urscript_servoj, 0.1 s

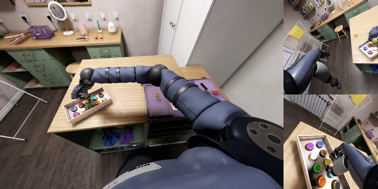R joints 77 2 -87 71 67 -52 17, 569 160 49, 0 0 -100, 57 82 0, 17, tips 16 25 124, 15 69 126, 7 45 63, -10 43 56, -22 42 51. L joints 86 96 -47 126 87 -94 44, 381 421 309, 0 0 -100, -97 -26 0, 96, tips 15 12 123, 21 -106 124, 4 -106 125, -13 -107 122, -28 -104 102. Torso joints 687. Camera 120 -28 532, 58 -23 -78, -37 -93 0
servoj([1.3512, 0.0380, -1.5178, 1.2464, 1.1654, -0.9143, 0.3034]) # right
rq_move(211) # right
set_thumb([0.016, 0.025, 0.124]) # right
set_index([0.015, 0.069, 0.126]) # right
set_middle([0.007, 0.045, 0.063]) # right
set_ring([-0.010, 0.043, 0.056]) # right
set_little([-0.022, 0.042, 0.051]) # right
servoj([1.4939, 1.6677, -0.8256, 2.1996, 1.5103, -1.6464, 0.7633]) # left
rq_move(0) # left
set_thumb([0.015, 0.012, 0.123]) # left
set_index([0.021, -0.106, 0.124]) # left
set_middle([0.004, -0.106, 0.125]) # left
set_ring([-0.013, -0.107, 0.122]) # left
set_little([-0.028, -0.104, 0.102]) # left
set_torso([0.687])

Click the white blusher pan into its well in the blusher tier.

servoj([1.3904, 0.0963, -1.4907, 1.3452, 1.1749, -0.9696, 0.3439]) # right
rq_move(207) # right
set_thumb([0.016, 0.023, 0.124]) # right
set_index([0.015, 0.071, 0.126]) # right
set_middle([0.007, 0.043, 0.070]) # right
set_ring([-0.010, 0.041, 0.062]) # right
set_little([-0.021, 0.040, 0.056]) # right
servoj([1.4947, 1.6661, -0.8245, 2.2013, 1.5103, -1.6490, 0.7655]) # left
